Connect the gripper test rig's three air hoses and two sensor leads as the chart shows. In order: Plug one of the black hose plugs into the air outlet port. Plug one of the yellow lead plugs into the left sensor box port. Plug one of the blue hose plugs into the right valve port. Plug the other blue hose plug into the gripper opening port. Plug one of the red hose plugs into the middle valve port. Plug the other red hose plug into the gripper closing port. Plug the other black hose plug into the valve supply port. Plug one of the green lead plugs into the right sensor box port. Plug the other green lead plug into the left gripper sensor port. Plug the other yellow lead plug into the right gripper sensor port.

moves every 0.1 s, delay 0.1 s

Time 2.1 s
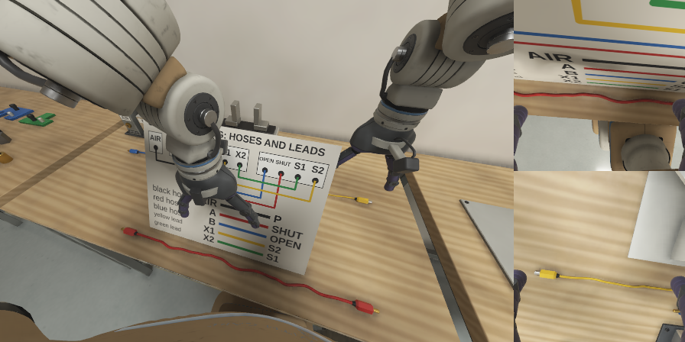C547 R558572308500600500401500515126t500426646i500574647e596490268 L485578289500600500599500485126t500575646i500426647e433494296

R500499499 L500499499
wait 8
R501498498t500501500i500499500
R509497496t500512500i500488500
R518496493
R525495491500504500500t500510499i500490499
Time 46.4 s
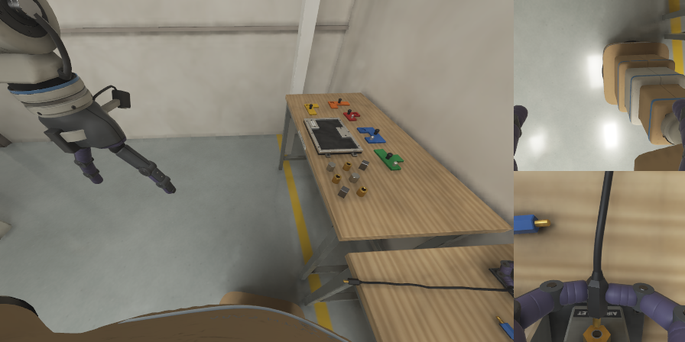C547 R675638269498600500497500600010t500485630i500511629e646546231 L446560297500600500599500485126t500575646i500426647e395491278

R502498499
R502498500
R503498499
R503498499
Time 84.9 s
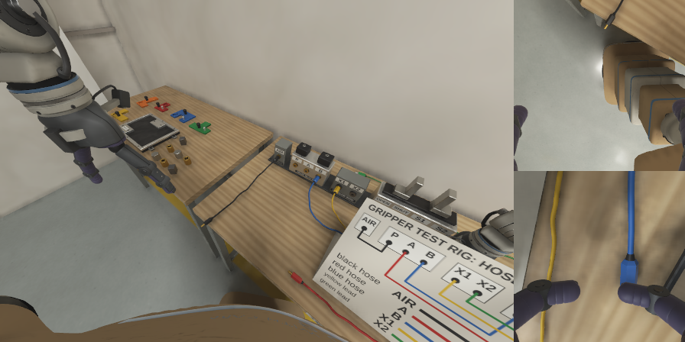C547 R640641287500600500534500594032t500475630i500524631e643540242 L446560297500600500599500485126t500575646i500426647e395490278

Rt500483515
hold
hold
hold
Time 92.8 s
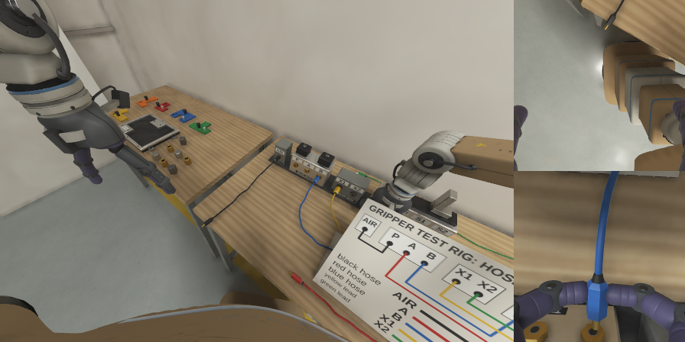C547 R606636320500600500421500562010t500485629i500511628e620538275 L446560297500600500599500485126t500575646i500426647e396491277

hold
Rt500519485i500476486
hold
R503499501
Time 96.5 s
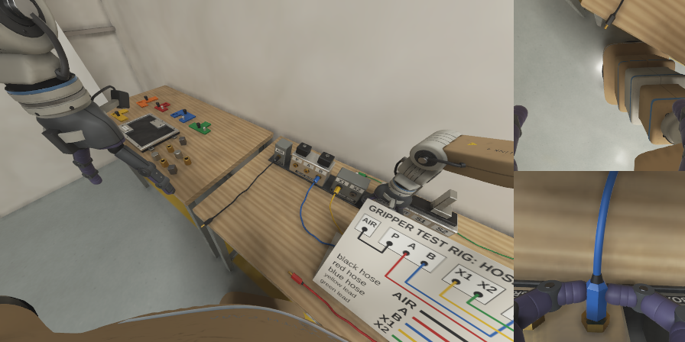C547 R610637325501600501421500562012t500483630i500512628e617539277 L446560297500600500599500485126t500575646i500426647e395491277

Rt500494499i500507500
Rt500494501i500509501
Rt500498501
Ri500503501
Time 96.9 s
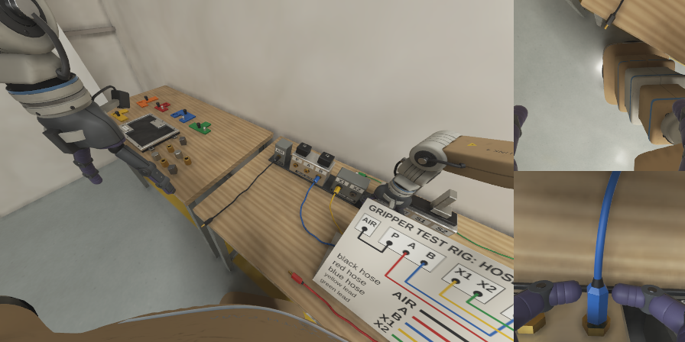C547 R610638325501600501421500562026t500477630i500519629e617540277 L446560297500600500599500485126t500575646i500426647e395491277

R498492498499499500500i500501501
R495481497498497501500e496486503
R486471494495493502500
R475465490490486502500
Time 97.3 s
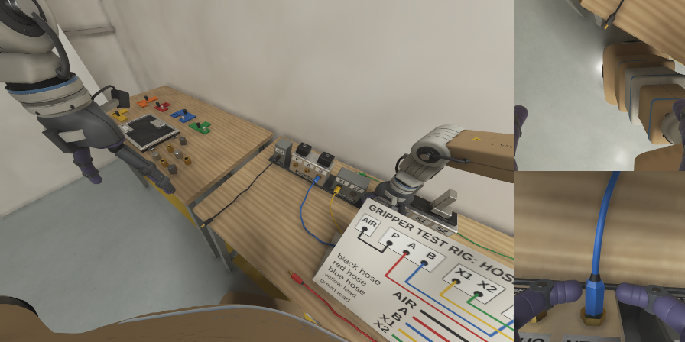C547 R608632324500600499419501559027t500478630i500521630e617536277 L446560297500600500599500485126t500575646i500426647e395490277

R465464488487481503500t500499500i500501500
R459465487485478503500
R459465487486478502500
R460464487489480500500e454475514
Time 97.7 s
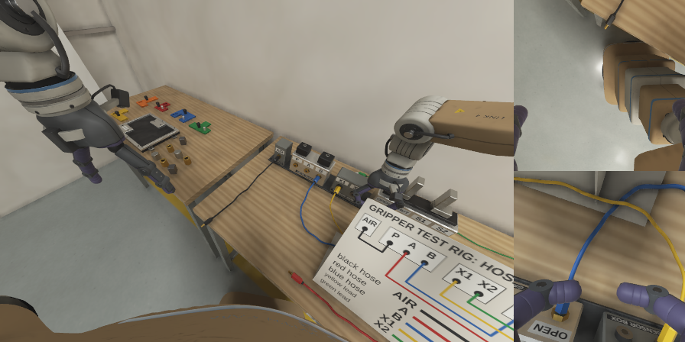C547 R594618319499598481406506534028t500477630i500522630e607527283 L446560297500600500599500485126t500575646i500426647e396490277

R462467486493482499500e463473507
R462474483496483500500e471474502
R461487480496482502500e479483500
R460499478496481504500
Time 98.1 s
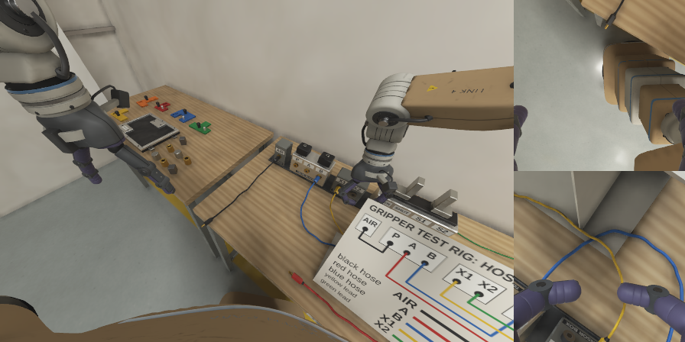C547 R578606313507596473401509507028t500477630i500522630e593516285 L446560297500600500599500485126t500575646i500426647e396490277

R462508478496482504500
R464513478497482502500
R466517476499480501500
R465521473501478501500
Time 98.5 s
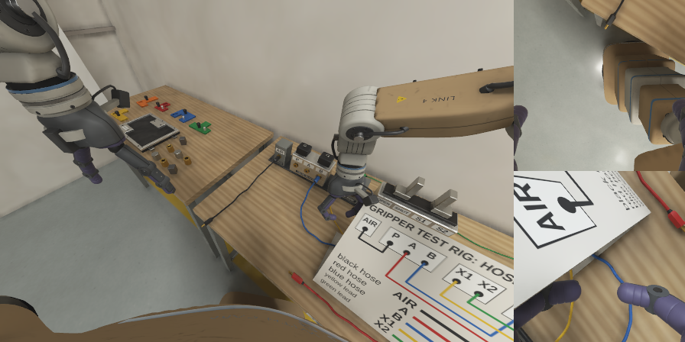C547 R561610304511595471403505478028t500477630i500522630e586516287 L446560297500600500599500485126t500575646i500426647e396490277

R466523472502478502500
R465524471502478504500
R465526470503477506500
R464528470503477506500
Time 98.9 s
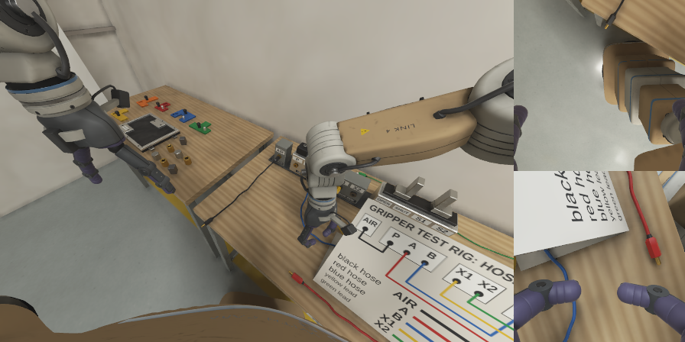C547 R547621293517596478415503448028t500477630i500522630e577521289 L446560297500600500599500485126t500575646i500426647e396490277

R467530471503479505500
R472532475503482505500
R481530480503486504500
R490526486502491503500e491526501
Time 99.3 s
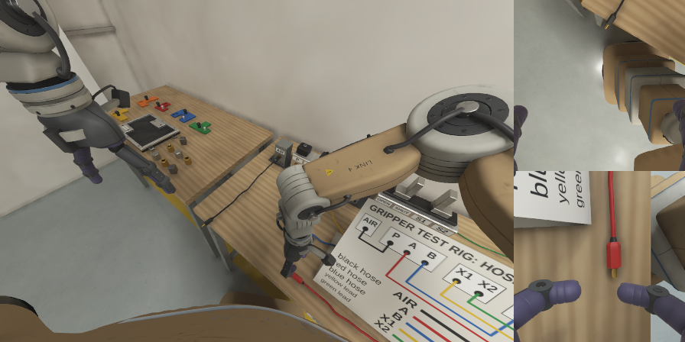C547 R533635282515598487434500425028t500477630i500522630e566530290 L447560297500600500599500485126t500575646i500426647e396490277

R497517492e500524501
R500507497501499501500e501512501
hold
R501499499
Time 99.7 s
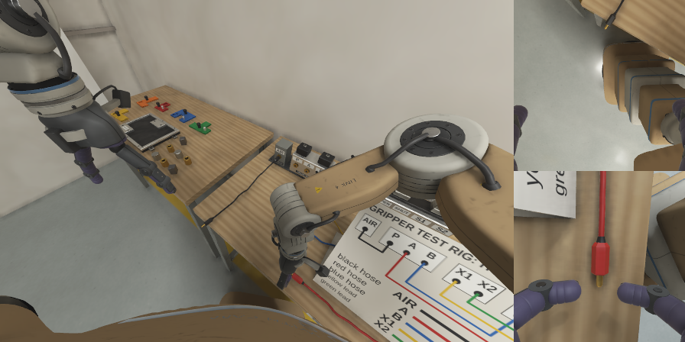C547 R531641279514598489438500421028t500477630i500522630e563538290 L447560297500600500599500485126t500575646i500426647e396490277

hold
R504502497502502503500
R509508493506504507500
R510513490508506509500
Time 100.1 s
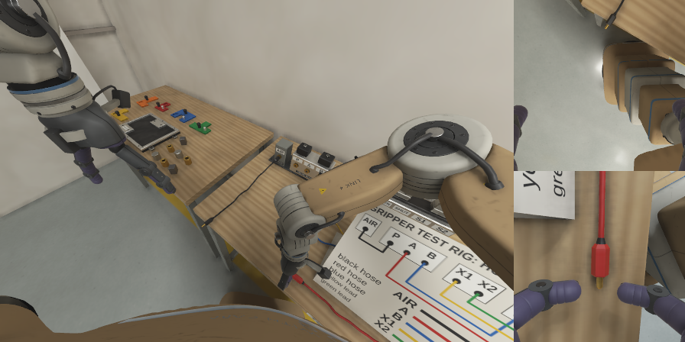C547 R532642279511599491437500423028t500477630i500522630e565539290 L447560297500600500599500485126t500575646i500426647e396490278

R508515491507505508500
R505514494505503506500
R502510497
R501506499
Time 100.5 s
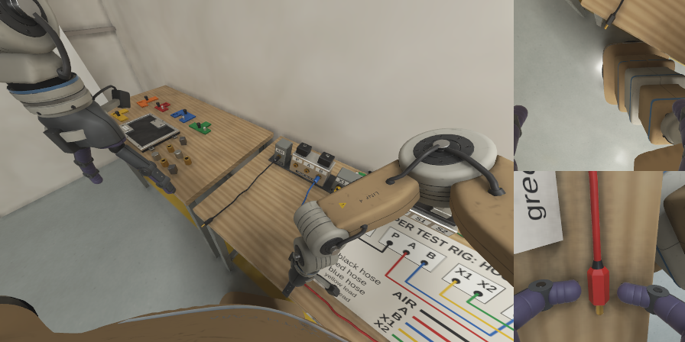C547 R535649276500600500432500427028t500477630i500522630e573544291 L446560297500600500599500485126t500575646i500426647e396491278

R501503499
R501502499
hold
hold
Rt500505501i500496501
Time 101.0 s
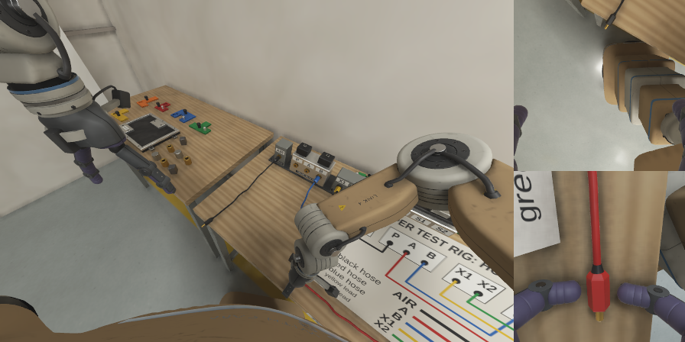C547 R535650277500600500432500427028t500477630i500522630e574546291 L447560297500600500599500485126t500575646i500426647e396491278

hold
Ri500496501
Rt500502500i500496500
Rt500502500i500495500
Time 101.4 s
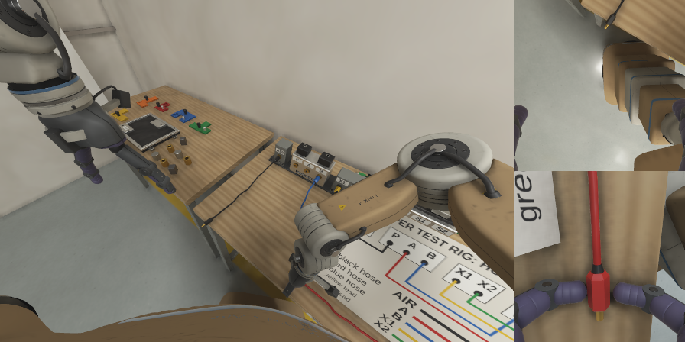C547 R535650277500600500432500427020t500482630i500518630e574546291 L447560297500600500599500485126t500575646i500426647e396491278

Rt500502500
Rt500503501i500496501
Rt500502499i500495498
Rt500509494i500484490
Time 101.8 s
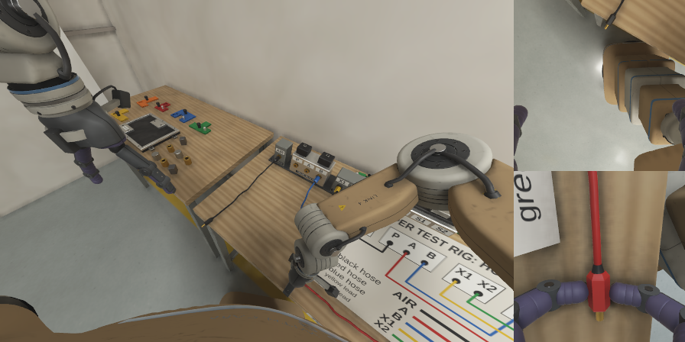C547 R535650277500600500432500427015t500484630i500515630e574546291 L447560297500600500599500485126t500575646i500426647e396491278

Rt500516489i500475482
Rt500517489i500474481
Rt500518489i500475484
Ri500476486
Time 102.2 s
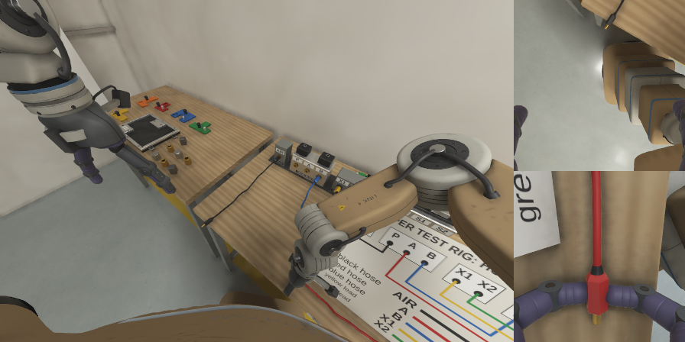C547 R535650277500600500432500427010t500485628i500511626e574546291 L447560297500600500599500485126t500575646i500426647e396490278

Rt500519488
Ri500476485
R501498499
R502488501
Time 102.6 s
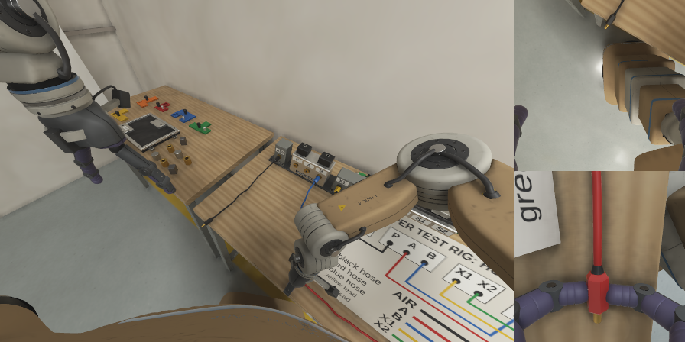C547 R535650277500600500432500427010t500485629i500511627e574546291 L447560297500600500599500485126t500575646i500426647e396490278

R504476504499498500500
R507468512497497499500
R510465519496497498500
R509464514498498498500
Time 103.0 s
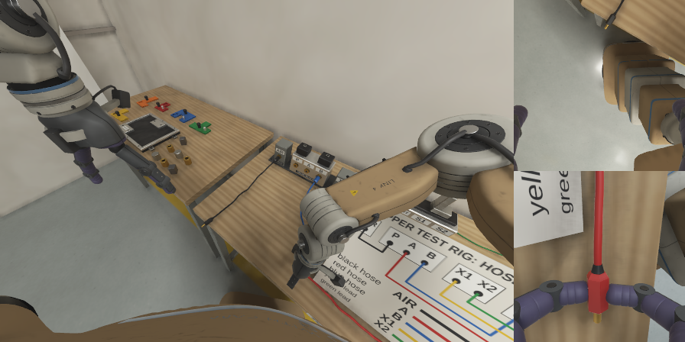C547 R537640281501600497434499425010t500485629i500512628e577539291 L447560297500600500599500485126t500575646i500426647e396491278

R507464505501498499500e507469497
R506469498502497501500t500519486e509473496
R505475495503496502500
R504486496
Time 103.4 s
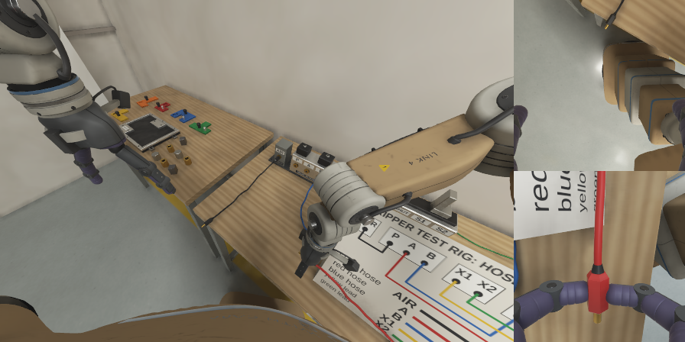C547 R539626283501600499437500422010t500485629i500512628e581526290 L446560297500600500599500485126t500575646i500426647e396491278

hold
hold
R500499498
hold
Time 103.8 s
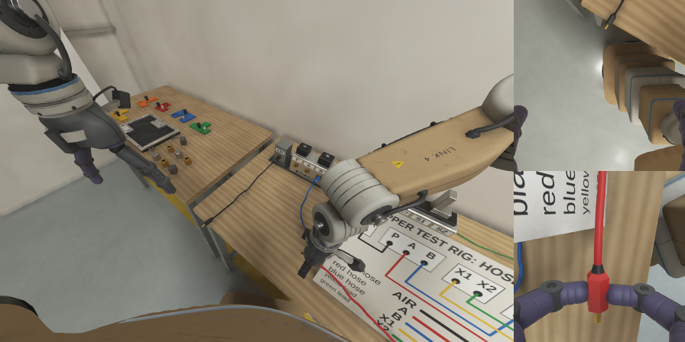C547 R540624283501600500438500421010t500485629i500512628e583524289 L446560297500600500599500485126t500575646i500426647e396491278

hold
R501499499 B505504508
B513512523
Rt500519485i500476486 B522521538
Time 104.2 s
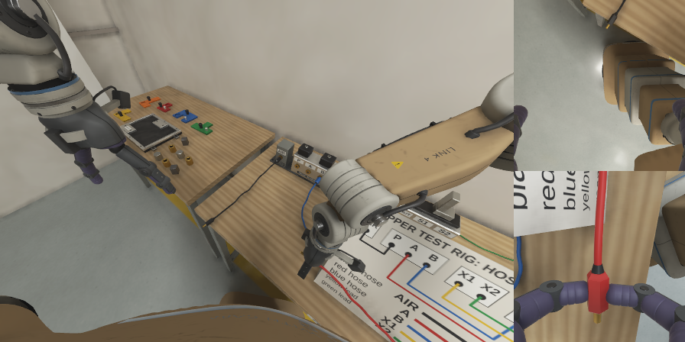C547 R539624283500600500438500421010t500485629i500512628e583524289 L446560297500600500599500485126t500575646i500426647e396491279

B530528551
B534533559
B536535563
B536535563
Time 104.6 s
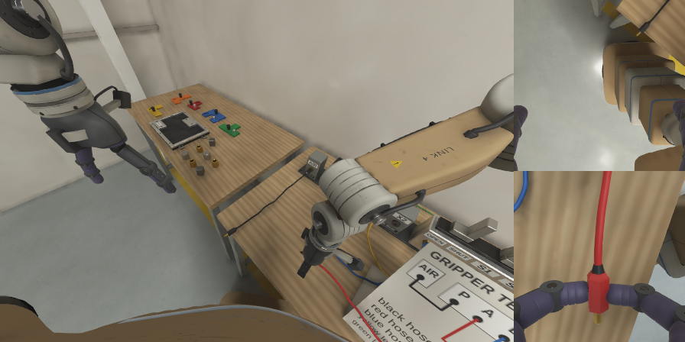C547 R540624283500600500438500421010t500486629i500512628e585524285 L446561297500600500599500485126t500575646i500426647e398491278

B533532558
B529527549
B520519534
B512511519
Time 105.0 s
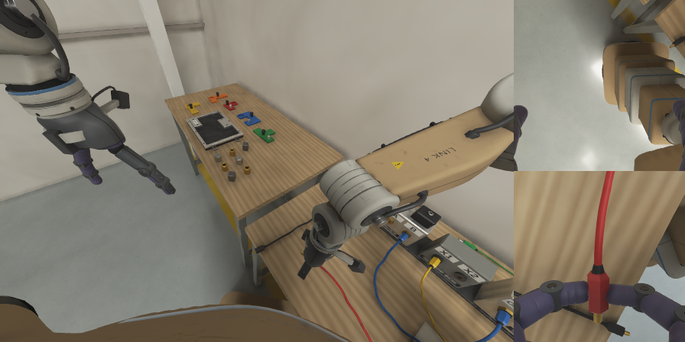C547 R540624282501600500438500421009t500486629i500512628e585523286 L447561297500600500599500485126t500575646i500426647e398491276

hold
hold
hold
hold
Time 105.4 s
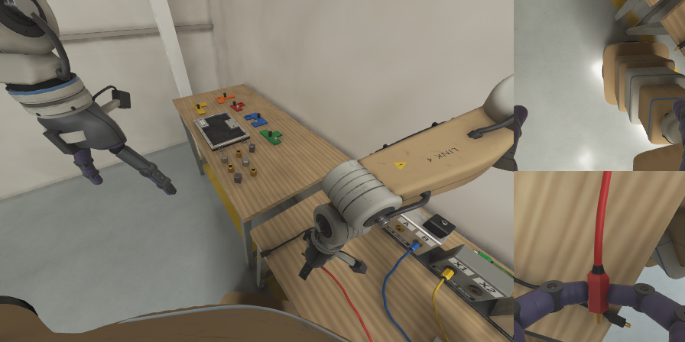C547 R540624282500600500438500421010t500486629i500512628e583523290 L447560297500600500599500485126t500575646i500426647e396490278

R499499501
L500499499
R502502498500502500500
R503511498501509499500
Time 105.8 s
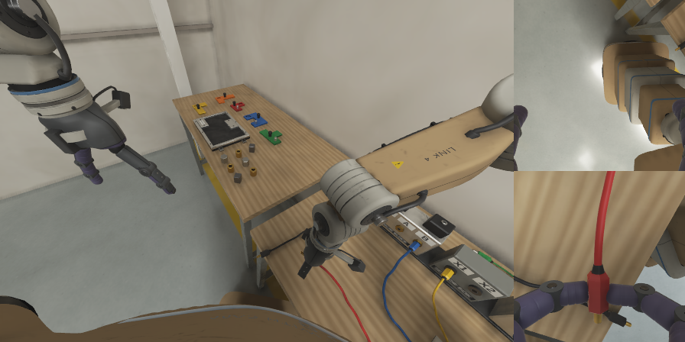C547 R540624282501600500438500421010t500486629i500512628e583524289 L447560297500600500599500485126t500575646i500426647e396491277

R507517501502516498500
R519516505503522497500t500519484i500476487
R531510509503526497500
R537504510503528497500
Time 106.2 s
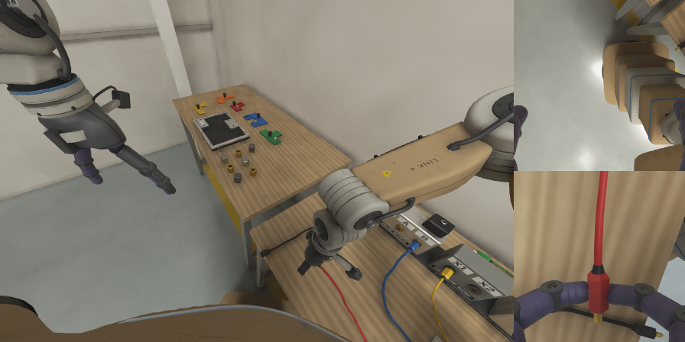C547 R546631284504600502420505440009t500486629i500512628e584529290 L447560297500600500599500485126t500575646i500426647e396491278

R537501510503527496500
R536500510502527496500
R536499511502527496500e519496494
R537499512501527495500e518496494
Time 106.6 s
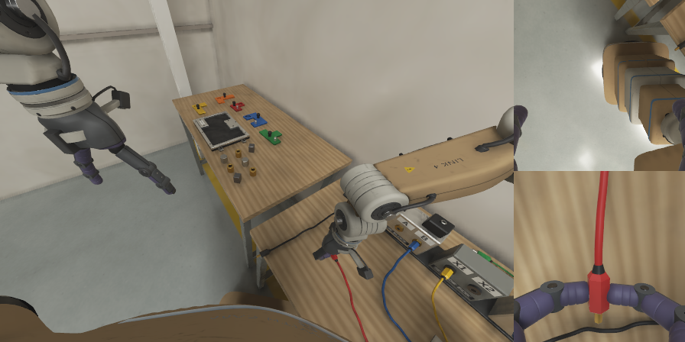C547 R561632289510599502403511477009t500486629i500512628e594530288 L446560297500600500599500485126t500575646i500426647e396491278

R537499512500528495500
R537499512500528495500
R537498512500527495500
R537499512500528495500
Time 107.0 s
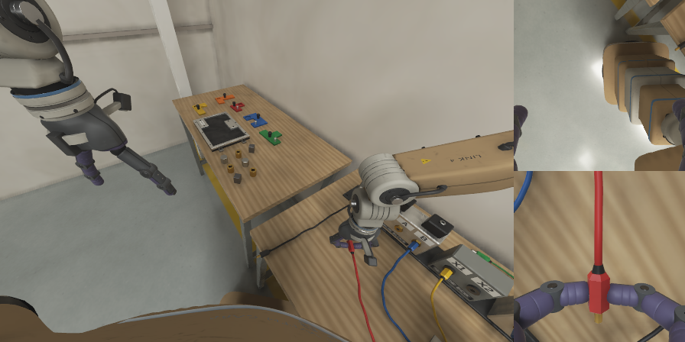C547 R577633295517598497403518517009t500486629i500512628e603530285 L446561297500600500599500485126t500575646i500426647e396491278

R536499511499528495500
R536499511498527496500
R536499512498527496500
R537500512498527496500
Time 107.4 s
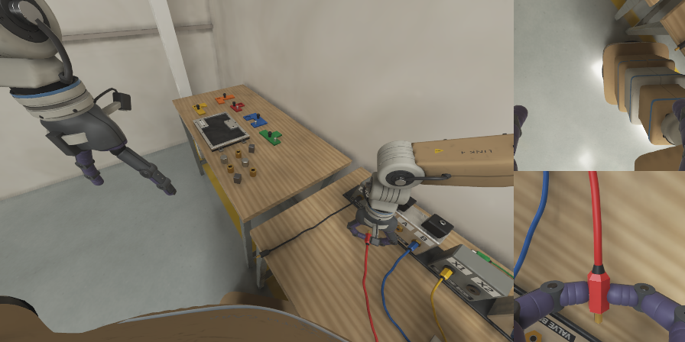C547 R592633300520597486419524554009t500486629i500512628e609531282 L446561297500600500599500485126t500575646i500426647e395491278

R537501511498527496500
R536503509498526497500
R534506506498522498500
R526511501499512498500
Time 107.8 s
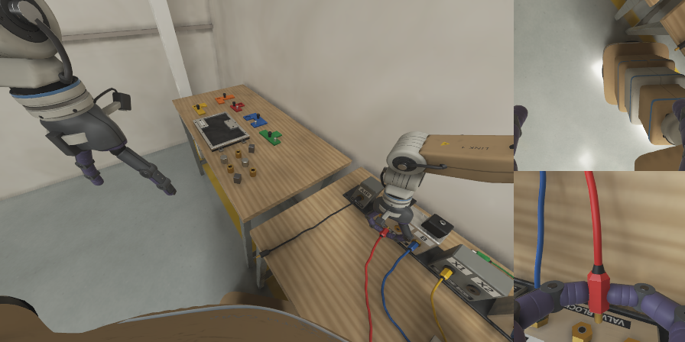C547 R608634305517595475448530580009t500486629i500512628e611535281 L446561297500600500599500485126t500575646i500426647e395491278

R516513497
R507507496
hold
R500498499
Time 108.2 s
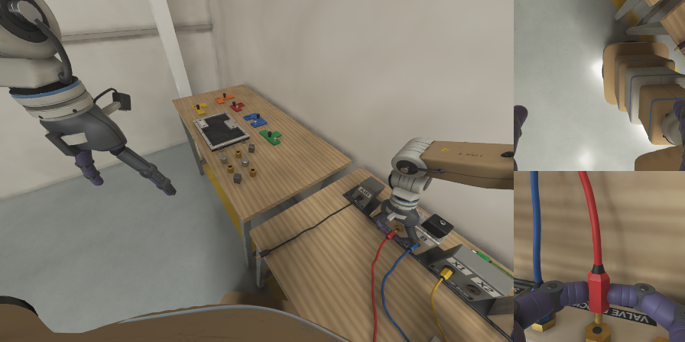C547 R614639304516595473454531583009t500486629i500512628e611539281 L446561297500600500599500485126t500575646i500426647e395491278

Rt500519484i500476488
L500499499
R502498500500501501500
R503497501499501502500
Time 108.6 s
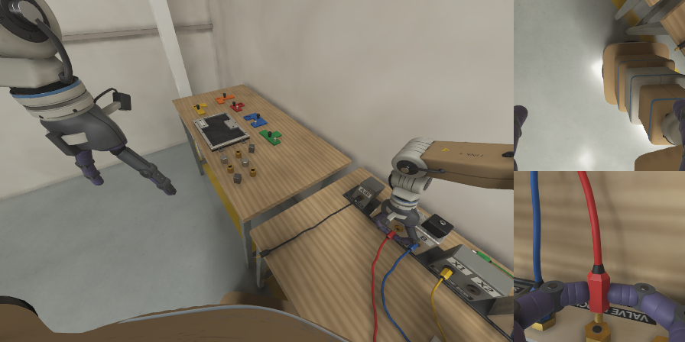C547 R614638304516595473454531583010t500486629i500512629e612539281 L446561297500600500599500485126t500575646i500426647e395491278

R504498501
R503499501i500475485
R503499501
R503498501
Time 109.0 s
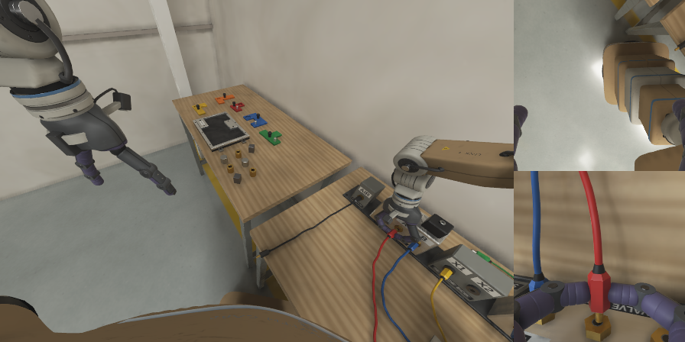C547 R616638306514595472454531583010t500486629i500513630e611540281 L446561297500600500599500485126t500575646i500426647e395491278

R503498500
R503499501
R505499502
R506499503
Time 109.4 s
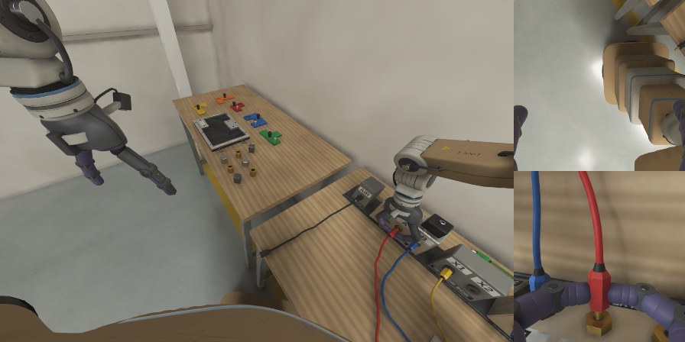C547 R617638306514595472454531583009t500487628i500512630e611540282 L446561297500600500599500485126t500575646i500426647e396491278

R507499504
R507499504
R509499504
R510499505
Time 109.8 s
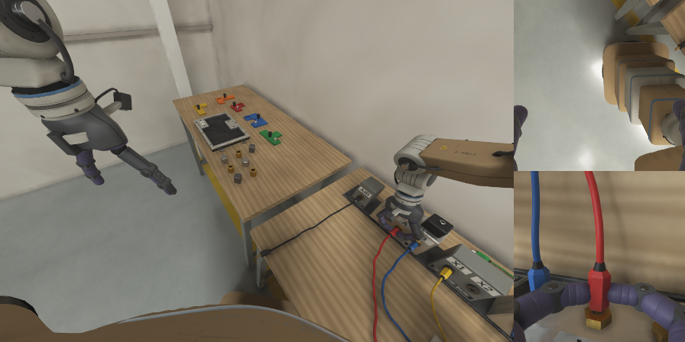C547 R619638308514595472454532583009t500487628i500512630e610541283 L447561297500600500599500485126t500575646i500426647e396491279

R511499505t500516489i500473479
R511499505
hold
R506499502
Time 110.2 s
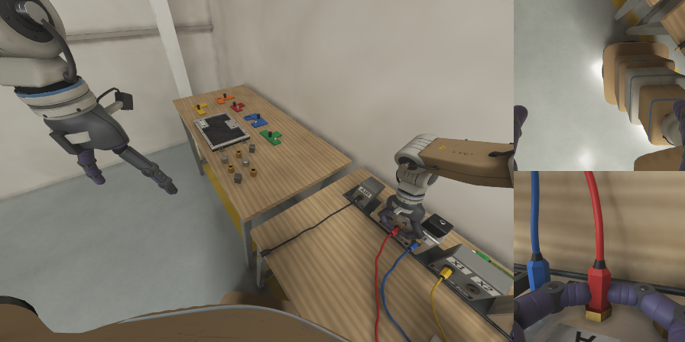C547 R620638309514595472453532583009t500487627i500512630e609542283 L447561298500600500599500485126t500575646i500426647e397491279

R503499501
R500499499
R499499498
R498499498
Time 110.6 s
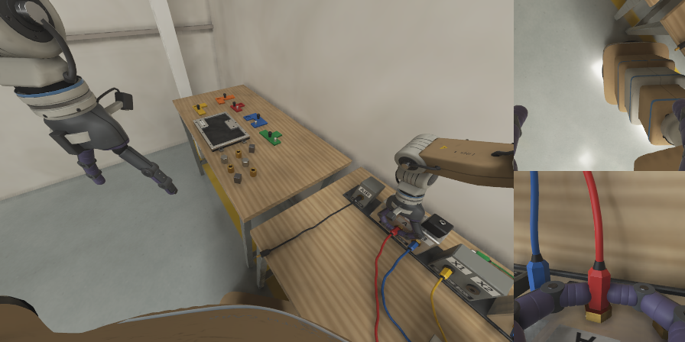C547 R619638308515595472454531583009t500487627i500512630e609541283 L447561297500600500599500485126t500575646i500426647e396491279

R498499498
hold
R498499498
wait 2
Re497499502
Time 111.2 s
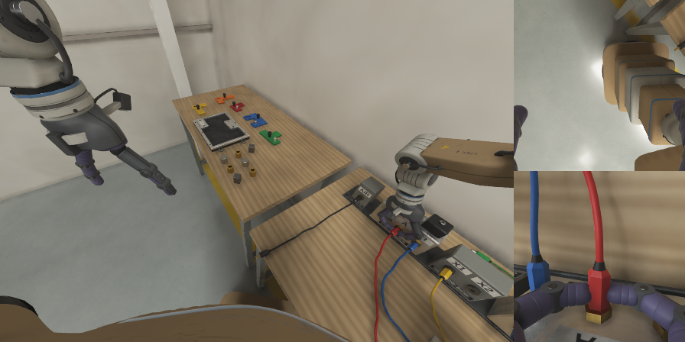C547 R619638308515595472454531583009t500487627i500512630e609541282 L446561297500600500599500485126t500575646i500426647e395491278

R497499497
hold
hold
hold
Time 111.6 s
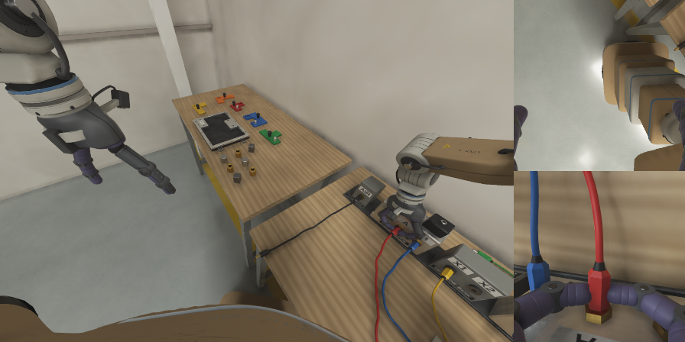C547 R619637307515595472454531583009t500487627i500512629e609539282 L446560297500600500599500485126t500575646i500426647e395491277

Rt500515491i500476482
Rt500507496i500487493
Rt500499500i500499500
Rt500498500i500502500
Rt500496500i500504500
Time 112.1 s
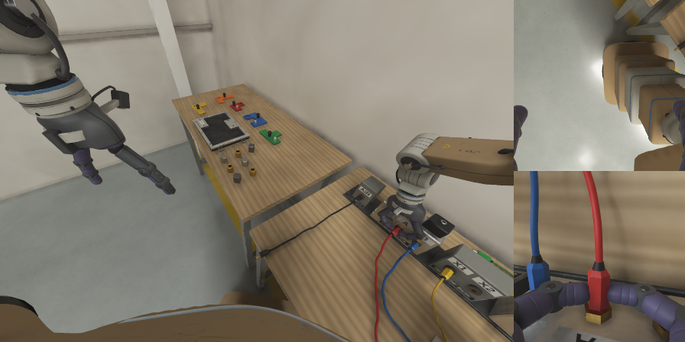C547 R619637307514595472454531583012t500485628i500513630e610539282 L446560297500600500599500485126t500575646i500426647e395491277

Rt500493502i500508500
Rt500492502i500508500
Rt500497501i500505500
Ri500501500
